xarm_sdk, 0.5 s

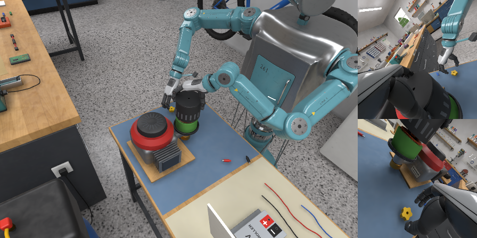R 479 -279 54, 0 0 -100, 92 40 0, 52, tips 15 14 124, 21 80 126, 4 80 125. L 527 -83 234, 7 -10 -99, -56 82 -12, 96, tips 15 12 122, 21 -107 123, 4 -101 126. Base. Camera 965 438 846, -42 -55 -72, -82 57 4
right.set_servo_cartesian([479.4, -279.2, 54.2, -180.0, 0.0, 113.7])
right.set_gripper_position(456)
right.move_thumb(14.8, 13.7, 124.1)
right.move_index(20.9, 80.4, 125.6)
right.move_middle(4.1, 80.0, 125.0)
left.set_servo_cartesian([527.0, -83.5, 234.2, -173.2, -0.1, -145.8])
left.set_gripper_position(850)
left.move_thumb(14.6, 11.9, 122.2)
left.move_index(21.0, -107.3, 122.7)
left.move_middle(3.9, -101.3, 126.0)
base.move(0.0, 0.0, 0.0)

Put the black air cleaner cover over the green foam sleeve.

right.set_servo_cartesian([479.2, -279.4, 54.4, -180.0, 0.0, 113.7])
right.set_gripper_position(455)
right.move_thumb(15.0, 13.5, 124.1)
right.move_index(20.9, 80.6, 125.6)
right.move_middle(4.1, 80.1, 124.9)
left.set_servo_cartesian([526.2, -83.2, 226.0, -172.8, -0.1, -145.7])
left.set_gripper_position(763)
left.move_thumb(14.3, 3.5, 124.2)
left.move_index(20.4, -98.4, 125.3)
left.move_middle(4.6, -92.6, 126.5)
base.move(0.0, 0.1, 0.0)
